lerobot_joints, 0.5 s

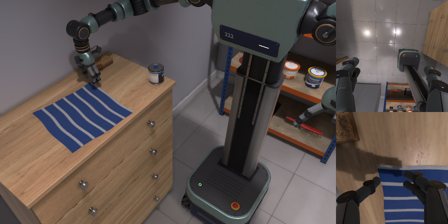R joints 0 70 87 70 -90 -88, 413 -582 49, -1 1 -100, 9 100 1, 45, tips 0 -32 146, 12 31 147, -12 31 147. L joints -7 141 118 -45 61 -70, 411 361 287, 0 0 -100, 0 -100 0, 126, tips 0 75 145, 12 -74 147, -12 -74 147. Torso joints 811. Camera 1059 356 854, -58 -45 -68, -60 80 -1
{"right_j1.pos": 0.3, "right_j2.pos": 69.7, "right_j3.pos": 86.5, "right_j4.pos": 70.3, "right_j5.pos": -89.9, "right_j6.pos": -88.2, "right_grip.pos": 36, "right_thumb_x.pos": 0.0, "right_thumb_y.pos": -31.9, "right_thumb_z.pos": 145.8, "right_index_x.pos": 11.5, "right_index_y.pos": 30.6, "right_index_z.pos": 146.7, "right_middle_x.pos": -11.5, "right_middle_y.pos": 30.6, "right_middle_z.pos": 146.7, "left_j1.pos": -7.3, "left_j2.pos": 141.1, "left_j3.pos": 118.3, "left_j4.pos": -45.2, "left_j5.pos": 61.4, "left_j6.pos": -70.2, "left_grip.pos": 100, "left_thumb_x.pos": 0.0, "left_thumb_y.pos": 75.2, "left_thumb_z.pos": 145.4, "left_index_x.pos": 11.5, "left_index_y.pos": -74.1, "left_index_z.pos": 146.5, "left_middle_x.pos": -11.5, "left_middle_y.pos": -74.1, "left_middle_z.pos": 146.5, "t1.pos": 811.2}

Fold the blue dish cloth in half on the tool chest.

{"right_j1.pos": -1.6, "right_j2.pos": 67.5, "right_j3.pos": 86.0, "right_j4.pos": 68.2, "right_j5.pos": -86.6, "right_j6.pos": -88.7, "right_grip.pos": 36, "right_thumb_x.pos": 0.0, "right_thumb_y.pos": -31.9, "right_thumb_z.pos": 145.8, "right_index_x.pos": 11.5, "right_index_y.pos": 30.9, "right_index_z.pos": 146.8, "right_middle_x.pos": -11.5, "right_middle_y.pos": 30.9, "right_middle_z.pos": 146.8, "left_j1.pos": -7.3, "left_j2.pos": 141.1, "left_j3.pos": 118.4, "left_j4.pos": -45.2, "left_j5.pos": 61.4, "left_j6.pos": -70.1, "left_grip.pos": 100, "left_thumb_x.pos": 0.0, "left_thumb_y.pos": 75.2, "left_thumb_z.pos": 145.4, "left_index_x.pos": 11.5, "left_index_y.pos": -74.1, "left_index_z.pos": 146.5, "left_middle_x.pos": -11.5, "left_middle_y.pos": -74.1, "left_middle_z.pos": 146.5, "t1.pos": 811.2}
